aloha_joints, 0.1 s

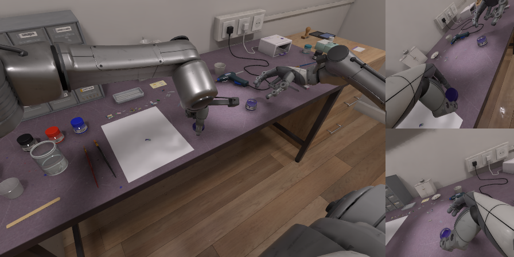R joints -12 76 23 89 121 -53 16, 532 -615 834, 25 78 -57, 95 -30 1, 65, tips 12 10 134, 25 91 136, 7 92 135, -11 43 71. L joints 106 3 -82 73 -111 64 -109, 508 -310 811, 0 0 -100, -87 50 0, 18, tips 15 -27 134, 16 -73 135, 7 -48 68, -11 -47 60. Torso joints 525. Camera 124 -49 1230, 62 -39 -68, -53 -85 0
[1.847, 0.052, -1.437, 1.280, -1.941, 1.124, -1.911, 0.17, 0.015, -0.027, 0.134, 0.016, -0.073, 0.135, 0.007, -0.048, 0.068, -0.011, -0.047, 0.060, -0.212, 1.329, 0.399, 1.555, 2.120, -0.929, 0.275, 0.63, 0.012, 0.010, 0.134, 0.025, 0.091, 0.136, 0.007, 0.092, 0.135, -0.011, 0.043, 0.071, 0.525]

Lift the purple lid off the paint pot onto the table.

[1.833, 0.042, -1.452, 1.277, -1.959, 1.112, -1.898, 0.02, 0.014, -0.055, 0.125, 0.020, -0.046, 0.125, 0.007, -0.048, 0.068, -0.011, -0.047, 0.060, -0.225, 1.341, 0.442, 1.528, 2.138, -0.973, 0.267, 0.63, 0.012, 0.010, 0.134, 0.025, 0.092, 0.136, 0.007, 0.091, 0.136, -0.011, 0.043, 0.071, 0.525]
